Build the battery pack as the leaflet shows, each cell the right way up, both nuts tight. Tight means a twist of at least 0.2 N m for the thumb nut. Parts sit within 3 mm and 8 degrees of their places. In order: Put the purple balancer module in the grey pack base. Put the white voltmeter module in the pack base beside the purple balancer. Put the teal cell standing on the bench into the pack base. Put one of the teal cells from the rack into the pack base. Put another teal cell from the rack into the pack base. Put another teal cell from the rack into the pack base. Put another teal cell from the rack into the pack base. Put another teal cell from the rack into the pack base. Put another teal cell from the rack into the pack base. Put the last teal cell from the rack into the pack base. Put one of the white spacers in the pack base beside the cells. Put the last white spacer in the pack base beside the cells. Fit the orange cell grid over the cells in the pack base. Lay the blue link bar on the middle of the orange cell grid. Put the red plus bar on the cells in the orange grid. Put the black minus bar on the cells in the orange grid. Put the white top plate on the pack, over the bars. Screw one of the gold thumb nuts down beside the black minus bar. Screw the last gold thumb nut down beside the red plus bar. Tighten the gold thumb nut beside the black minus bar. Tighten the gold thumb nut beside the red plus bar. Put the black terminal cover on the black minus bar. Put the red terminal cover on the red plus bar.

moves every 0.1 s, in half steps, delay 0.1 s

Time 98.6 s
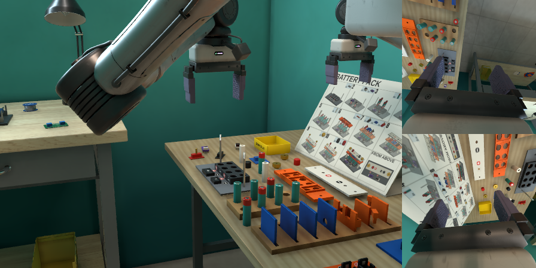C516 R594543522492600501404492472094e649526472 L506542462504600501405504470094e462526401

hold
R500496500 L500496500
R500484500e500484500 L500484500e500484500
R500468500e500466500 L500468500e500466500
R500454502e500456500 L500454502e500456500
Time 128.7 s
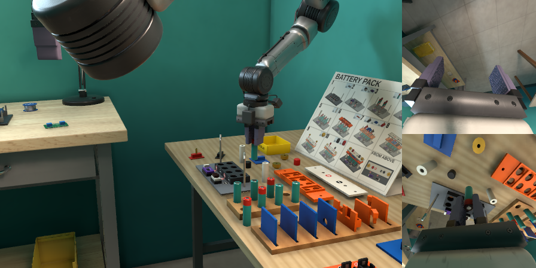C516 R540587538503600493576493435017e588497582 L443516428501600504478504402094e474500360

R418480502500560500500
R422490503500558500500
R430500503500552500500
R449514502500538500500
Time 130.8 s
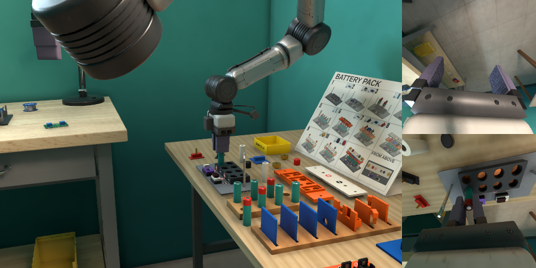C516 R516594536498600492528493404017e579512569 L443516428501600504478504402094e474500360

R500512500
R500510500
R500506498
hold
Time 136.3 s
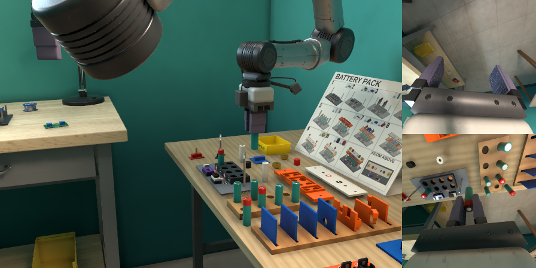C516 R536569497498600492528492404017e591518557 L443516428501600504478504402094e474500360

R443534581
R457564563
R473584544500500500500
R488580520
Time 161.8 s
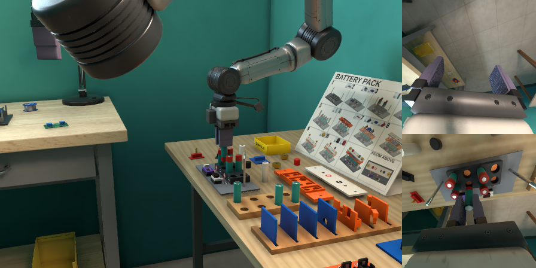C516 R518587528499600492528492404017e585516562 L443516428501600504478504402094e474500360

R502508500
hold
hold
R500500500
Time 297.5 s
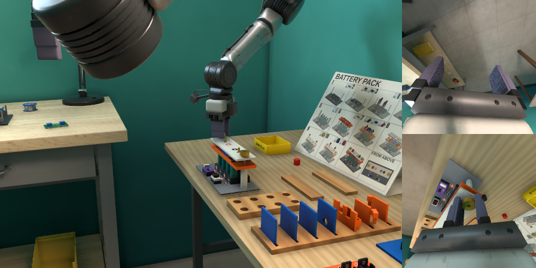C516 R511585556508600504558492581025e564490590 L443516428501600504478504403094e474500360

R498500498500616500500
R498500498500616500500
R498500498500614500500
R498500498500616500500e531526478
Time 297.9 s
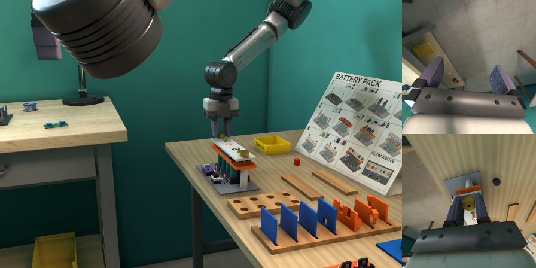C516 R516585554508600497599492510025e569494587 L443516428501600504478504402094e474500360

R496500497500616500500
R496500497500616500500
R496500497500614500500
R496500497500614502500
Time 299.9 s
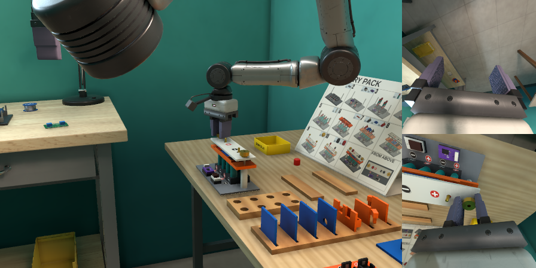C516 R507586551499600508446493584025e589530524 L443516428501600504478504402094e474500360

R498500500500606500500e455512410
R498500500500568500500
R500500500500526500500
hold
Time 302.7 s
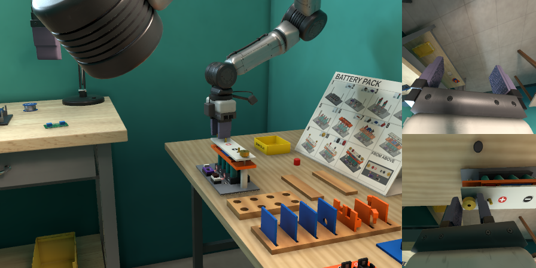C516 R517586548500600492541493409033e578502580 L443516428501600504478504402094e474500360

R500500500498386500500
R500500500500386500500
R498500498500386500500
R498500500500386500500
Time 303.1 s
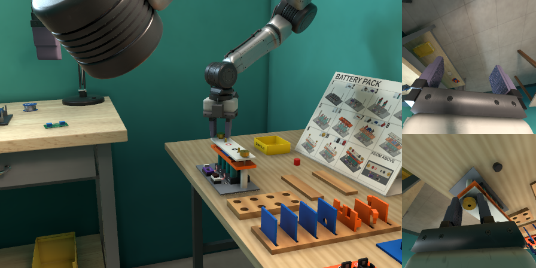C516 R517586553507600495598493481033e572496585 L443516428501600504478504402094e474500360

R500500500500384500500
R502500500500386500500
R500500500500386500500
R500500500500386500486
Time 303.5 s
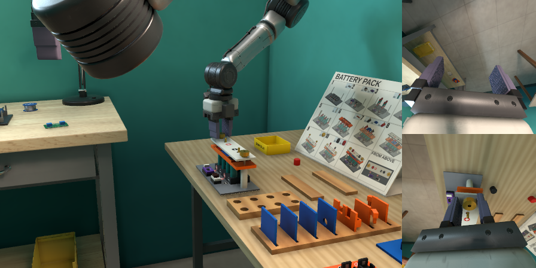C516 R513586555508600502579493560033e566492589 L443516428501600504478504402094e474500360

R500500500500386500500
R502500500500400500500
R500500500500478500500
R500500500500564500500
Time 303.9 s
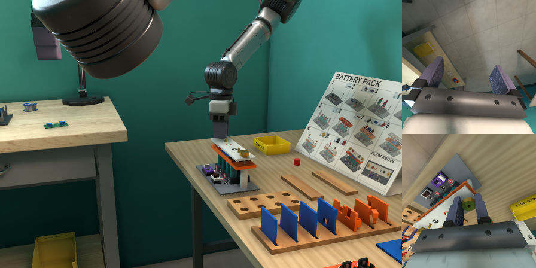C516 R509586555505600507519492598026e562489591 L443516428501600504478504402094e474500360

R498498500500608500500
R498498500500614500492
R498498500500616500500
R500498500500614500500
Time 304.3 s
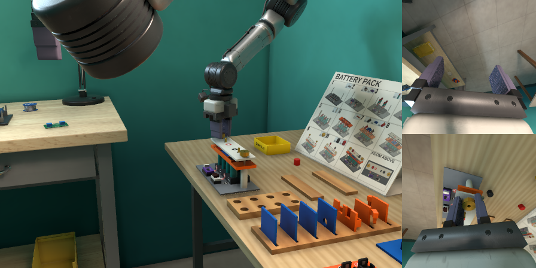C516 R513586555508600502581492558025e565491589 L443516428501600504478504402094e474500360

R500500500500614500500
R500500500500614500500
R498500500500614500500
R498498500500614500500
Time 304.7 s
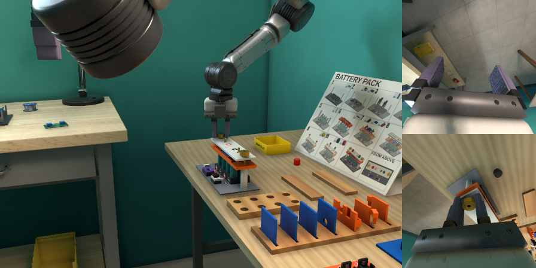C516 R517586553507600495597492478025e570495586 L443516428501600504478504402094e474500360

R498498498500616500500e534528474
R498498498500616500500
R498498498500616500500
R498498498500614500500
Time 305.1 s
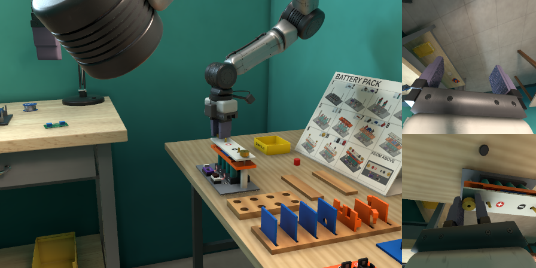C516 R518586549502600492557492418025e577501581 L443516428501600504478504402094e474500360

R498498498500614500500
R498498500500614500500
R498498498500614500500
R498500498502614500500
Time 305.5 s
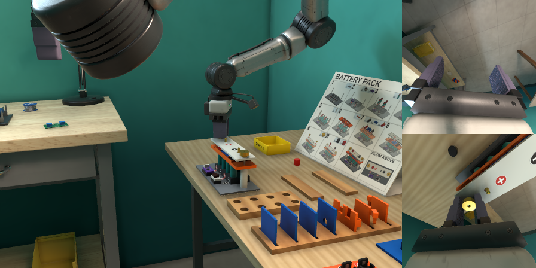C516 R515586545495600494466492406025e583507573 L443516428501600504478504402094e474500360

R498500498502616502500
R498500500500614502500
R498500500500614500500
R498498500500614500500
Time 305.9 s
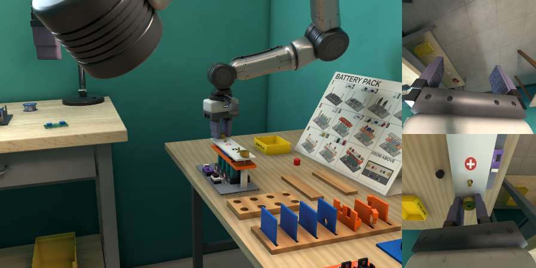C516 R510586545492600500407493463025e590516560 L443516428501600504478504402094e474500360

R498498500500616502500
R496498499500614502500
R496498499500614500500
R496500497500614500500e484534403
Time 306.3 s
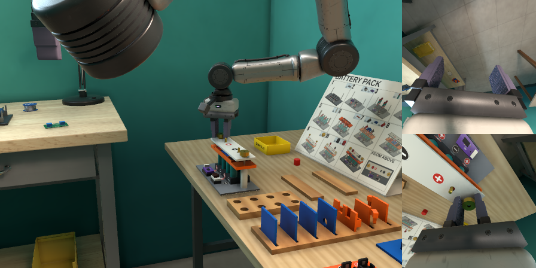C516 R507586548495600506411493545025e592525541 L443516428501600504478504402094e474500360

R496500497500614500500
R496500497500614502515
R496500499500614502508e460520400
R496500499500606500500
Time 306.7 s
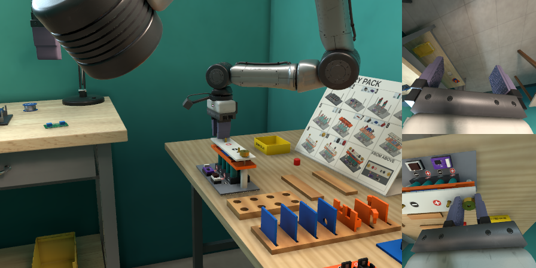C516 R508586553501600508475493597025e588531519 L443516428501600504478504402094e474500360

R496500497500568500500
hold
hold
R498498502500500500500
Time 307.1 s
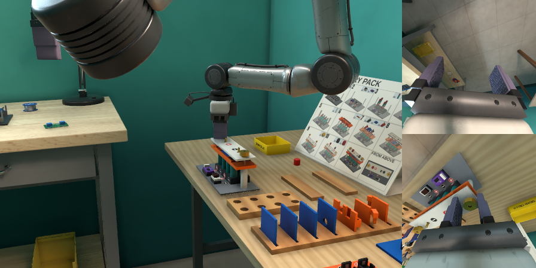C516 R509586554505600507516493599033e581533507 L443516428501600504478504402094e474500360

hold
hold
hold
R500500500500452500500e526494544
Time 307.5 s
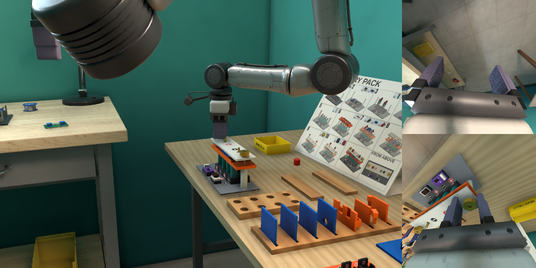C516 R509586554505600507516493598033e581533507 L443516428501600504478504402094e474500360

R500500500500406500500
R504500503500386500500e545482601
R500500500500384500500
R500500500500384500500
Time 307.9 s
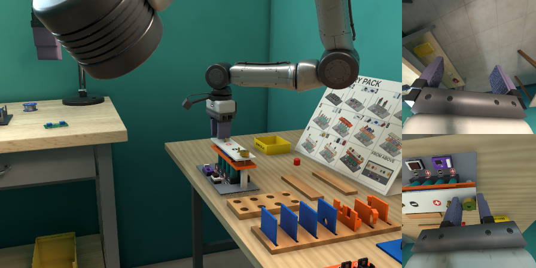C516 R507586552500600508453492588033e587531520 L443516428501600504478504403094e474500360

R500500500498386502500e520468604
R502500500498384500500
R502500502500384500500
R498500500500386500500
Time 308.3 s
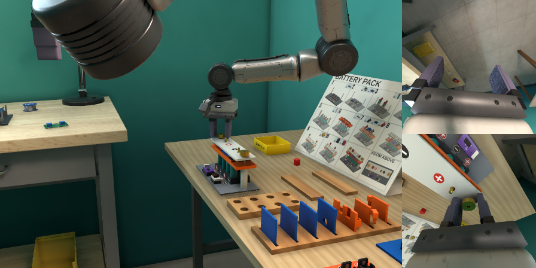C516 R507586547494600506403493523033e592525542 L443516428501600504478504402094e474500360

R498500500498386500500
R500498502498386500500
R502498502498386500500
R500500500500386500500
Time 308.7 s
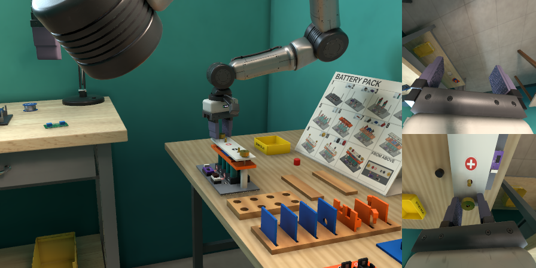C516 R511586545492600499419493442033e589516560 L443516428501600504478504402094e474500360

R500500500500386500500
R500498500498386500500
R500498500498386500500
R500500500500386500500
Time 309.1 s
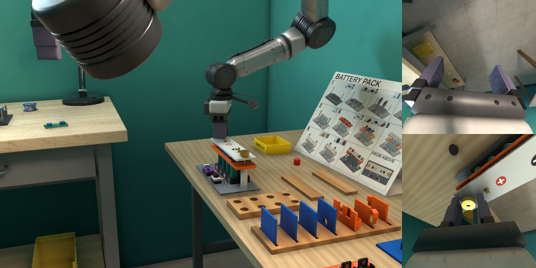C516 R515586546496600493489493401033e583508573 L443516428501600504478504402094e474500360

R500500500500386500500
R500500500500386500500
R500500500498386500500
R500500500498386500500
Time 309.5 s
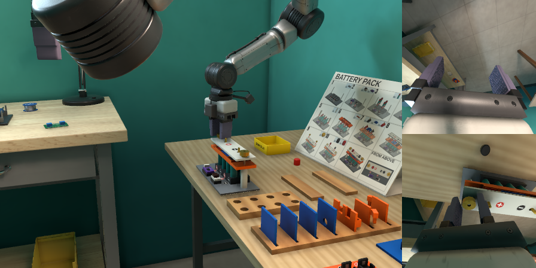C516 R518586550502600493567493426033e577501581 L443516428501600504478504402094e474500360

R500498500500386500500
R500498500500386500500
R500500500500384500500
R498500500500384500500
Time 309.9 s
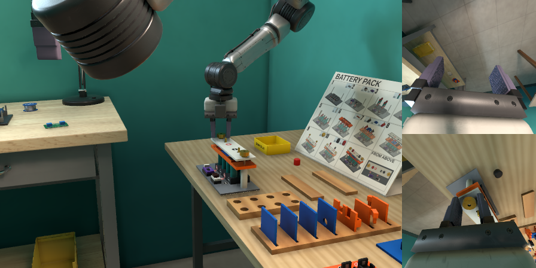C516 R516586554508600497600492501033e571495586 L443516428501600504478504402094e474500360

R500500500500386500500
R500500500500386500500
R500500500500386500500
R500500500500386500500
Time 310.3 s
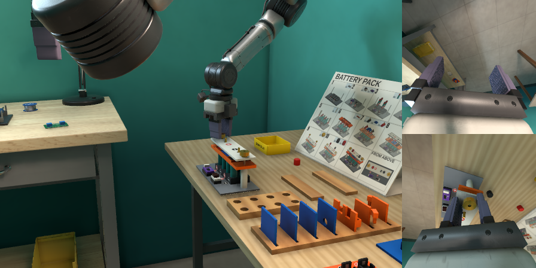C516 R512586555507600504565492576033e565492589 L443516428501600504478504402094e474500360

R500500500500392500467
R500500500500432500500
hold
hold
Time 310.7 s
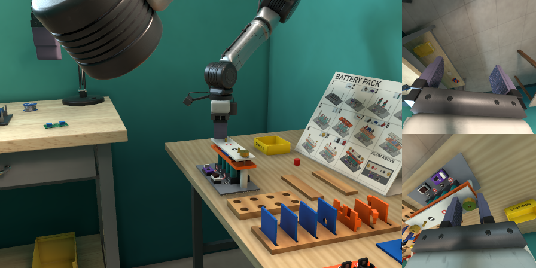C516 R508586554504600507509492599033e561489591 L443516428501600504478504402094e474500360

R500500500500500500500
hold
hold
hold
R500500498500524500500
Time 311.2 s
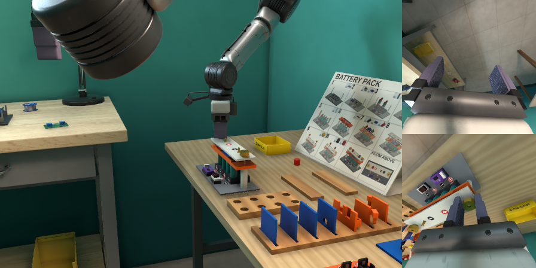C516 R509586554504600508509492599025e561489591 L443516428501600504478504402094e474500360

R500500498500550500500
R500500498500580500500
R500500498500606500500
R500500498500618500500
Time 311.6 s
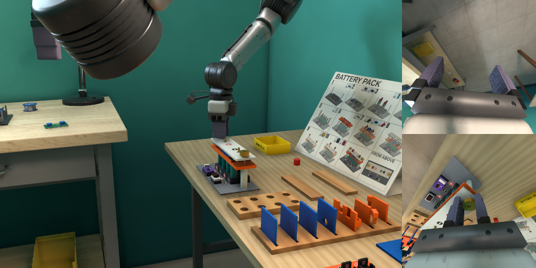C516 R510586555506600506541492591025e563490590 L443516428501600504478504402094e474500360

R500500498500620500500
R498500498500620500500
R499500496500620500500
R499500496500620502500
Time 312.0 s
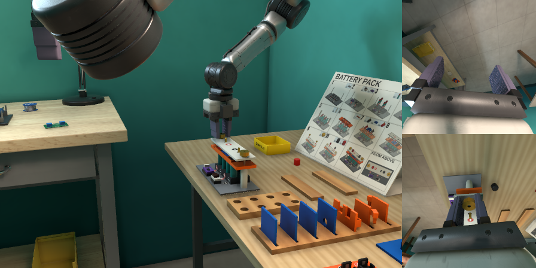C516 R515586555508600499596492527025e568493588 L443516428501600504478504403094e474500360

R499500496500620502500
R497500495498620502500
R497500495498620502500
R497500495500622502500
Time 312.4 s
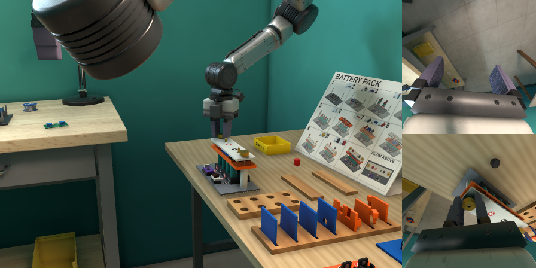C516 R518586551505600494583493444025e574498584 L443516428501600504478504403094e474500360

R495500495500616500500
R496500497500588500500
R498500498498558500500
R500500498500544502500
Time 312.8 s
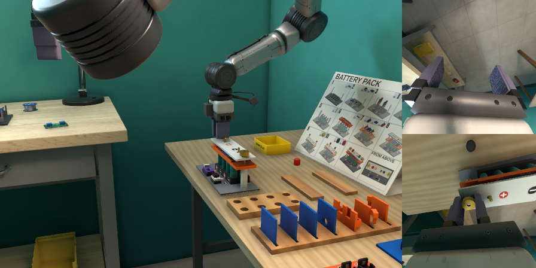C516 R517586547498600492519493402025e579503579 L443516428501600504478504402094e474500360

R500500498500540502500
R500500498500540500500
R500500498500540500500
R500500498500542500500
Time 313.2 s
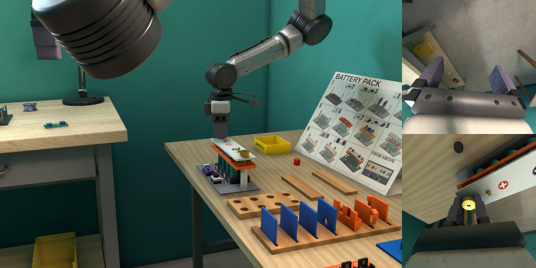C516 R515586546496600493489493401025e582506576 L443516428501600504478504402094e474500360

R500500498500542500500
R500500498498540500500
R500500498498540500500
R500500498500540500500
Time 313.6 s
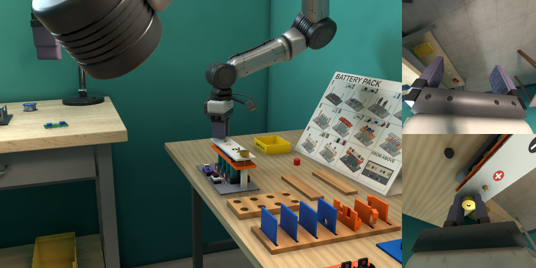C516 R514586545494600495460493409025e584508572 L443516428501600504478504402094e474500360

R501500496500540500500
R501500496500540500500
R501500496500542500500
R501500496500542500500
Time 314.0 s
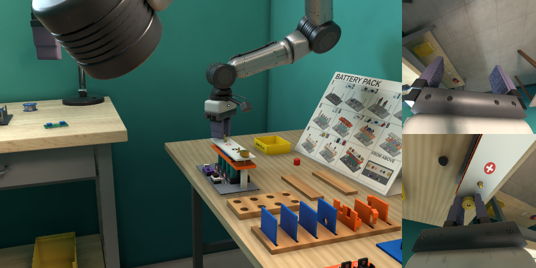C516 R513586545493600497436493424025e586511568 L443516428501600504478504402094e474500360

R499500496500540500500
R499500496498540500500
R499500496498540502500
R500500498500490500500
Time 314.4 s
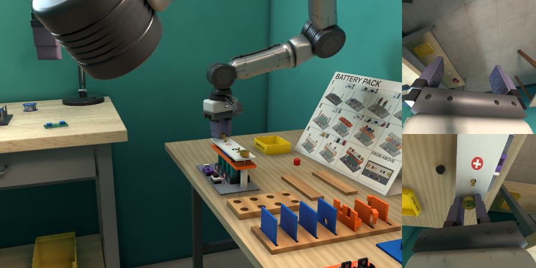C516 R511586545492600499419493442025e588514563 L443516428501600504478504403094e474500360

hold
hold
hold
hold
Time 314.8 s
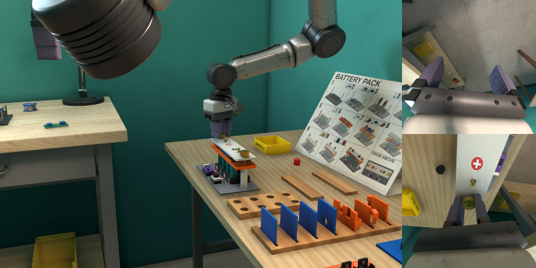C516 R511586545492600499419493442025e588514564 L443516428501600504478504402094e474500360

R500500498500526500500
R500500498500554500500
R500500498500566500500
R500500498500562500500
